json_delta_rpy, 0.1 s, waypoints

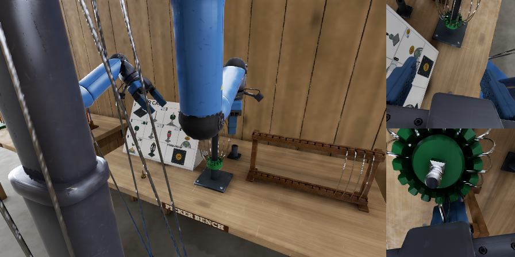R 394 -215 983, 0 0 -100, 94 33 0, 6. L 354 83 1056, 6 -67 -74, -100 -9 0, 94. Base. Camera -331 -381 1309, 84 38 -40, 40 -92 -3

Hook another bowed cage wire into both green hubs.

{"right": {"position": {"x": 2.0, "y": -0.1, "z": -4.5}, "grip": 0.00}, "left": {"position": {"x": 0.2, "y": -0.5, "z": 0.0}, "rotation": {"roll": 0.0, "pitch": 0.0, "yaw": 0.3}}, "base": {"forward": -0.1, "left": 0.3, "turn_left": 0.0}}
